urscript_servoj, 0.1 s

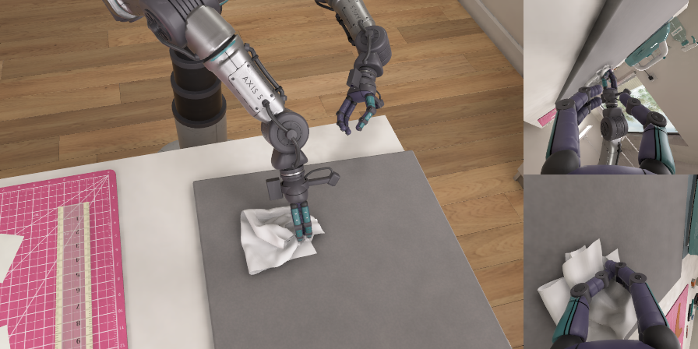R joints 122 23 7 75 -80 -27 100, 486 -349 884, 49 -37 -79, 43 -68 59, 0, tips 0 -1 96, 8 0 97, -8 6 97. L joints 73 1 103 46 132 34 -24, 466 -133 921, 23 -93 -29, 74 -3 67, 18, tips 0 15 96, 8 -14 97, -8 -14 97. Torso joints 275. Camera 583 -679 1510, -28 51 -82, 85 52 3
servoj([2.1221, 0.4002, 0.1159, 1.3147, -1.3940, -0.4742, 1.7487]) # right
rq_move(255) # right
set_thumb([0.000, -0.001, 0.096]) # right
set_index([0.008, 0.000, 0.097]) # right
set_middle([-0.008, 0.006, 0.097]) # right
servoj([1.2697, 0.0140, 1.8057, 0.8106, 2.2990, 0.6003, -0.4131]) # left
rq_move(200) # left
set_thumb([0.000, 0.015, 0.096]) # left
set_index([0.008, -0.014, 0.097]) # left
set_middle([-0.008, -0.014, 0.097]) # left
set_torso([0.275])

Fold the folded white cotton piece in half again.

servoj([2.1398, 0.4039, 0.1120, 1.3543, -1.4419, -0.4726, 1.8007]) # right
set_thumb([0.000, 0.016, 0.085]) # right
set_index([0.008, -0.015, 0.088]) # right
set_middle([-0.008, -0.009, 0.090]) # right
servoj([1.2709, 0.0150, 1.8052, 0.8122, 2.2989, 0.6002, -0.4112]) # left
set_thumb([0.000, 0.015, 0.097]) # left
